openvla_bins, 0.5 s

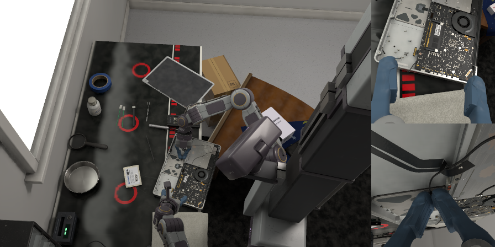R -15 150 1633, -10 92 38, 99 11 -2, 0. L -46 285 1398, 18 -21 96, 96 26 -12, 72. Base. Camera 1491, 4 -53 -85

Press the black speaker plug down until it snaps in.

129 126 124 128 128 128 4 128 128 128 128 128 128 255 128 128 128
